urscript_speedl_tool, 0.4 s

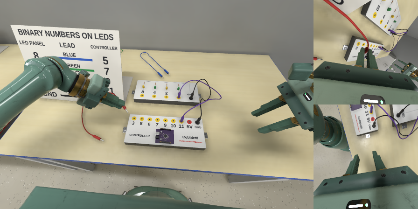R 282 302 150, -35 94 3, 9 0 100, 40. L -134 372 252, 68 73 3, 72 -67 17, 9. Base. Head 5 56. Camera 486, 0 83 56, 100 0 0

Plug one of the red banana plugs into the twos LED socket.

speedl(in_tool([0.000, 0.000, 0.000, 0.00, 0.00, 0.00]), a=5) # right
rq_move(162) # right
speedl(in_tool([0.024, 0.065, 0.055, 0.05, 0.12, 0.64]), a=5) # left
rq_move(255) # left
set_base([0.000, 0.000, 0.000])
set_head([0.00, 0.00])
